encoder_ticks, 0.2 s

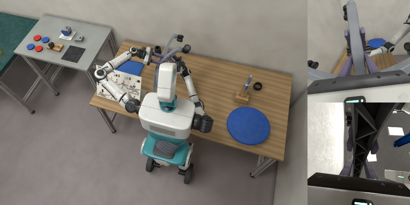R joints 42 -14 -27 59 158 -72 76, 484 118 490, -13 48 87, -98 -16 -6, 40. L joints 126 65 -124 100 -10 51 99, 486 143 406, 16 -92 -36, -99 -15 -6, 45. Torso joints 330. Base. Camera -594 -252 1806, 44 23 -87, 31 -94 -9
2524,1885,1743,2719,3841,1230,2909,40,3482,2785,634,3186,1933,2631,3177,45,330,0,0,2048

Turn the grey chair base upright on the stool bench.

2521,1873,1751,2676,3847,1189,2888,30,3498,2790,619,3182,1901,2642,3192,36,330,0,0,2048
